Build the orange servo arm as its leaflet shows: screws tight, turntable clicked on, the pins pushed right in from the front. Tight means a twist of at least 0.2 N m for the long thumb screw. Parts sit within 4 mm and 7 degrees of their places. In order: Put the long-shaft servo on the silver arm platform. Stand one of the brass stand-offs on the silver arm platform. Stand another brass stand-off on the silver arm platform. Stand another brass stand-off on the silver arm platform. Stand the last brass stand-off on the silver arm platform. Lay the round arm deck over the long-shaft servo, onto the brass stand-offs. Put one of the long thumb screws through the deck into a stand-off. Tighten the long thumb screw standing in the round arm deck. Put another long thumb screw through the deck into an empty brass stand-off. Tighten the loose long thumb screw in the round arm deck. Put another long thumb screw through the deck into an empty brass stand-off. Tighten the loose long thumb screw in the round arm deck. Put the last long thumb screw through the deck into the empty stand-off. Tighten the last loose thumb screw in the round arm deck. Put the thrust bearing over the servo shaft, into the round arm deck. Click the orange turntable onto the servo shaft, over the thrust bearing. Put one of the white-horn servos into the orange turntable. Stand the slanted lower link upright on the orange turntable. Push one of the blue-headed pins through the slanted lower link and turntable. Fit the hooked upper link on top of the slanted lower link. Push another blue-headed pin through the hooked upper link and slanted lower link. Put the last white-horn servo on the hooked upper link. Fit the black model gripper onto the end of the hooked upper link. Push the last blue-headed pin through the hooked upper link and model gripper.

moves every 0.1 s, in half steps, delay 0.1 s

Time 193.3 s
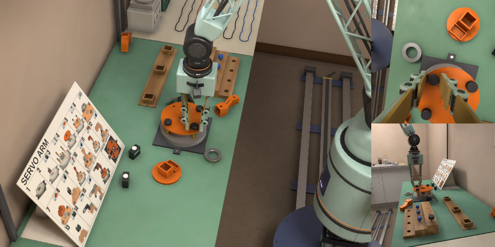C545 R518809561501600502400501500033e573622550

R500500500498420499500
R500500500500420500500
R500500500500420500500
R500500500498420499500
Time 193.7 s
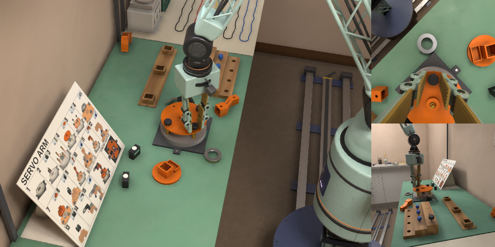C545 R518809561501600502418502442033e573621550

R501500503499420497481
R502500501498434499500
R500502500500454500500
R499502502500474500500
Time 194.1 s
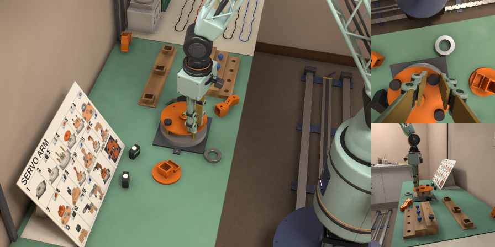C545 R517809561501600501460502408025e573621550

R499502502500490500500
hold
hold
hold
